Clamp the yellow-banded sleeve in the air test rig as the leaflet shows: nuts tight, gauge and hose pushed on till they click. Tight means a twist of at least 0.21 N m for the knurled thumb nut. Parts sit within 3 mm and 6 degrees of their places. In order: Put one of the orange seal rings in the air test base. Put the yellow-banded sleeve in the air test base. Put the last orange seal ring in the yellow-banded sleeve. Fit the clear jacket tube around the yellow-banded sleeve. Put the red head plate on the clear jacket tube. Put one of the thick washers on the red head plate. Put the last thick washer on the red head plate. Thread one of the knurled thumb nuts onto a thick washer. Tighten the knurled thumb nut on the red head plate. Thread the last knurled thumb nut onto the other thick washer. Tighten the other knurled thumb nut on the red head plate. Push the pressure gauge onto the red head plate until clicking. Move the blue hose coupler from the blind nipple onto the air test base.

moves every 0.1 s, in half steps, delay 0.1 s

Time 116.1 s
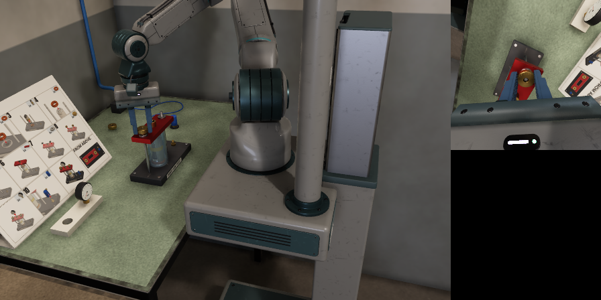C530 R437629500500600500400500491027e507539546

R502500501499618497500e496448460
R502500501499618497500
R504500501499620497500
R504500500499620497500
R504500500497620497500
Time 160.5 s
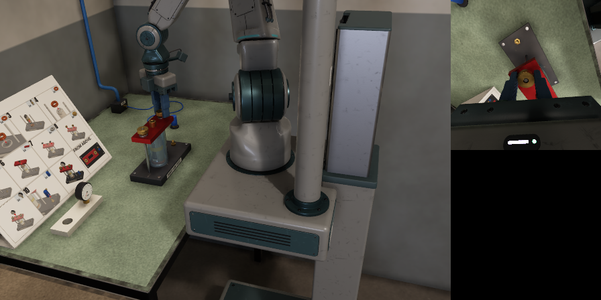C530 R446629527500600501564501423027e505506510

R501500498498604499500
R501500498497582501500
R500500500497548501500
hold
R500500500498504499500
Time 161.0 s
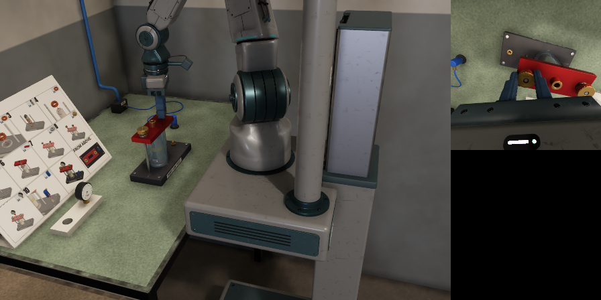C530 R446629527500600501500501400027e501505505

hold
hold
R500500500500500500515
R500500500500500500510
hold
hold
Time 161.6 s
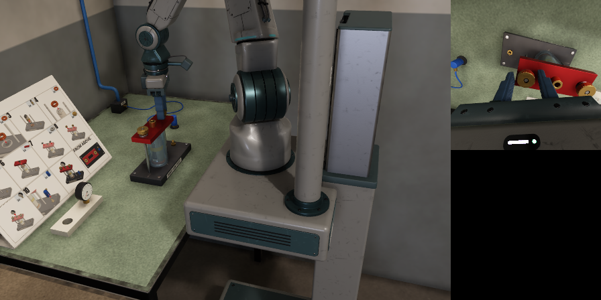C530 R446629527500600501499501400037e501505505

R500500500498486499500
R500500500500460500500
R500500500500430500500
R501500498500404500500
R500500500500388500500
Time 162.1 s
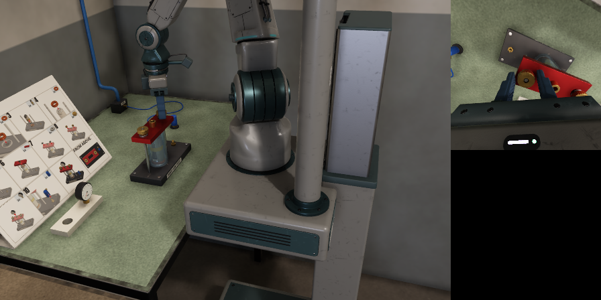C530 R446629527500600500524500403037e502505507

R500500500500382500500
R500502500502382501500
R498502499502382501500
R501500498500380500500
R501500498500380500500
